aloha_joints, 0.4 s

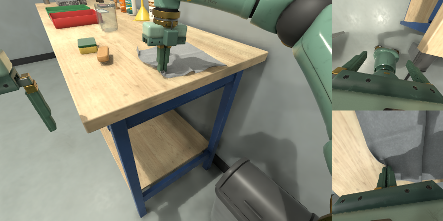R joints 137 44 -103 76 149 -117 79, 642 -293 916, 1 10 -100, -14 -99 -10, 2. L joints 139 21 -94 90 164 -122 112, 526 68 944, -13 0 -99, 0 -100 0, 110. Torso joints 103. Camera 257 -48 1137, 63 -42 -65, -56 -83 0
[2.426, 0.368, -1.637, 1.573, 2.854, -2.121, 1.959, 1.00, 2.392, 0.762, -1.797, 1.322, 2.609, -2.035, 1.376, 0.02, 0.103]

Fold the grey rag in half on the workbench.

[2.425, 0.367, -1.638, 1.572, 2.853, -2.121, 1.958, 1.00, 2.440, 0.762, -1.806, 1.270, 2.676, -2.114, 1.378, 0.00, 0.103]
